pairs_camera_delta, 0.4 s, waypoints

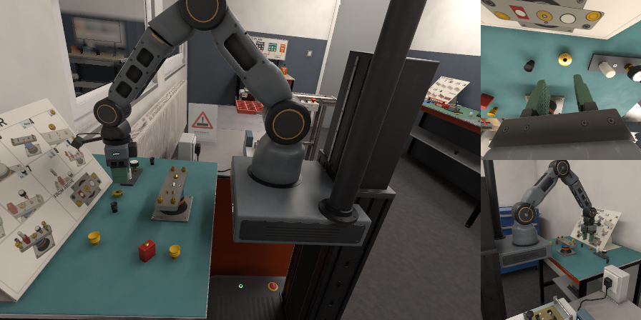R -344 40 740, -10 89 44, -31 -45 84, 43. Base. Camera 480, 10 -89 -44

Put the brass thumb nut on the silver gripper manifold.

position x=-24 y=+24 z=+17 rotation rx=-1.2 ry=+8.8 rz=+4.6 | base forward=+0 left=+0 turn_left=+0.0
